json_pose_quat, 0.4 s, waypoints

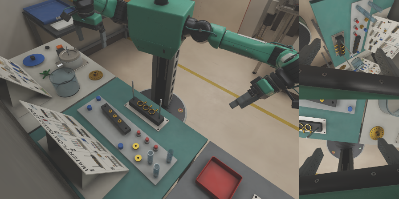R 481 -140 360, 0 0 -100, 0 -100 0, 110. L 505 504 292, 34 -55 -77, 71 -39 59, 110. Camera 1052 388 826, -60 -26 -75, -42 91 2
{"right": {"position": [0.481, -0.140, 0.360], "rotation": [0.001, 1.000, 0.000, -0.001], "gripper": 0.110}, "left": {"position": [0.505, 0.504, 0.292], "rotation": [0.341, 0.833, 0.435, 0.023], "gripper": 0.110}}

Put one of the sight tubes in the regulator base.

{"left": {"position": [0.615, 0.416, 0.245], "rotation": [0.338, 0.819, 0.458, -0.075]}}
